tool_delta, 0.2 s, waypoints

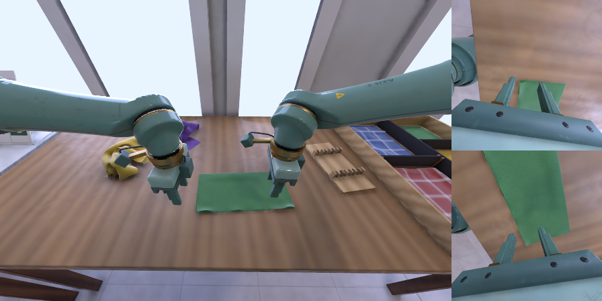R 130 349 248, 0 100 0, 9 0 100, 46. L -120 347 226, 0 100 0, 8 0 100, 46. Base. Head 0 42. Camera 435, 0 67 74, 100 0 0

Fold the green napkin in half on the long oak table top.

R497518501500499518500 L483499501500500516500 B500500500 E501500
